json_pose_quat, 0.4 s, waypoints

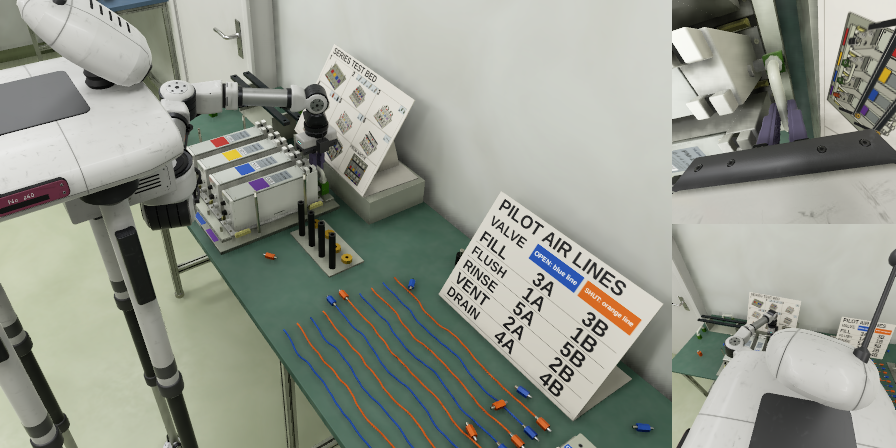R 738 202 94, 0 -1 -100, 100 -1 0, 12. Base. Camera -15 -1045 1082, 42 64 -64, 84 -55 1
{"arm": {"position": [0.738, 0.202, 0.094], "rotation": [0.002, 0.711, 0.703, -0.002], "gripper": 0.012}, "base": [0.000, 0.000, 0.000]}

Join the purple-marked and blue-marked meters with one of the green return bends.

{"arm": {"position": [0.738, 0.202, 0.087], "gripper": 0.000}}
